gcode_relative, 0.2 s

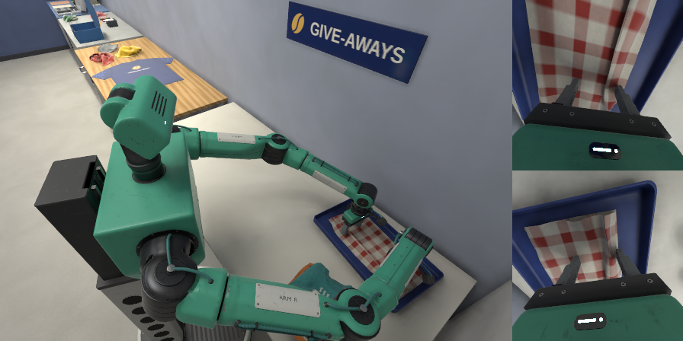R 774 -234 34, 1 0 -100, -97 -23 -1, 70. L 734 -23 32, 1 0 -100, -97 -24 0, 70. Base. Camera 191 -517 950, 19 70 -69, 96 -26 0

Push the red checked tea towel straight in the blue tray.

T1 G91 G1 X0.3 Y0.4 Z-3.5
T2 G91 G1 X0.1 Y0.5 Z-2.5
